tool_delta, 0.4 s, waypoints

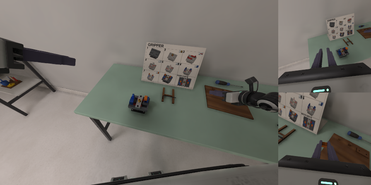R 490 448 411, -7 63 77, 99 -1 10, 22. L -233 153 281, 35 58 73, 90 0 -43, 19. Base. Head -7 48. Camera 530, 0 74 67, 100 0 0

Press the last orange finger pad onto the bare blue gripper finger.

R545352494532500475478 L500500500 B500500500 E500500
